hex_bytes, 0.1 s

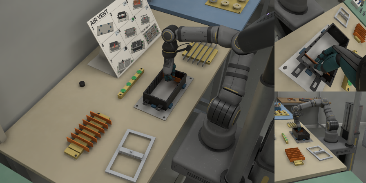R 145 1019 1097, 29 91 29, -45 39 -80, 7, tips 12 29 104, 20 48 105, 6 50 105. Base. Camera 1922, -1 71 70, 100 2 0

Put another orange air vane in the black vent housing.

8027D3788800800800DD17FE7E98007FF83B7FF800823800800800800
